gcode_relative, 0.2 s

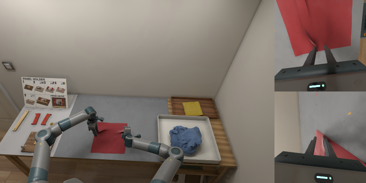R 753 -108 36, 77 22 -60, -61 -2 -79, 34. L 706 132 37, -5 -4 -100, -100 -1 5, 36. Base. Camera -101 -236 1349, 71 3 -70, 5 -100 2

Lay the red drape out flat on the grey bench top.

T2 G91 G1 X6.0 Y-0.1 Z-0.6 A0.3 B-0.3 C0.5 S19.9
